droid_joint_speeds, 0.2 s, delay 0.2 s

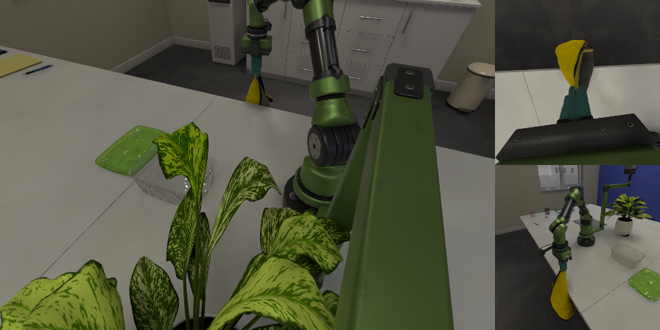R joints 55 38 8 74 -29 82 -168, 325 -390 139, -1 0 -100, -99 -14 1, 3. Camera 12 426 548, 27 -64 -71, -92 -39 0

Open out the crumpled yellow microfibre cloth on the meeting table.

[-0.24, 0.11, 0.08, 0.14, 0.01, -0.30, 0.21, 1.00]
